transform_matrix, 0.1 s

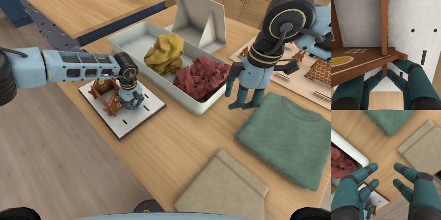R 400 -203 239, 0 0 -100, -100 0 0, 28, tips 19 -22 132, 19 22 131, -19 22 131, -19 -22 131. L 532 141 40, 8 7 -99, 67 -74 0, 0, tips 19 8 131, 19 -9 131, -19 -4 130, -19 6 130. Base. Head 0 55. Camera 126 -1 580, 57 0 -82, 0 -100 0
right matrix: -0.001 -1.000 -0.001 0.400 -1.000 0.001 0.002 -0.203 -0.002 0.001 -1.000 0.239; gripper: 0.028; thumb: 0.019 -0.022 0.132; index: 0.019 0.022 0.131; middle: -0.019 0.022 0.131; ring: -0.019 -0.022 0.131
left matrix: 0.736 0.673 0.076 0.532 0.670 -0.739 0.066 0.141 0.101 0.002 -0.995 0.040; gripper: 0.000; thumb: 0.019 0.008 0.131; index: 0.019 -0.009 0.131; middle: -0.019 -0.004 0.130; ring: -0.019 0.006 0.130
base: 0.000 0.000 0.000
head: 0.000 0.961

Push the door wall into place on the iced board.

right matrix: -0.001 -1.000 -0.001 0.400 -1.000 0.001 0.001 -0.203 -0.001 0.001 -1.000 0.239; thumb: 0.019 -0.021 0.132
left matrix: 0.735 0.674 0.076 0.531 0.670 -0.739 0.066 0.142 0.100 0.002 -0.995 0.040; thumb: 0.019 0.007 0.131; index: 0.019 -0.010 0.131; middle: -0.019 -0.004 0.131; ring: -0.019 0.007 0.130
head: -0.002 0.960
